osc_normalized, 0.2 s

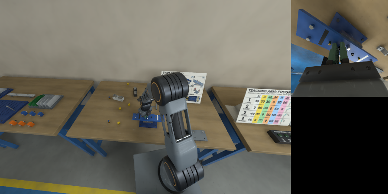R 449 79 96, 1 1 -100, 52 -85 0, 8. Base. Head -10 46. Camera 19 152 764, 68 -12 -72, -17 -98 0

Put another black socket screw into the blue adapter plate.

[-0.005, -0.001, -0.001, -0.016, 0.001, 0.000, 0.63, 0.000, 0.000, 0.000, 0.000, 0.000]
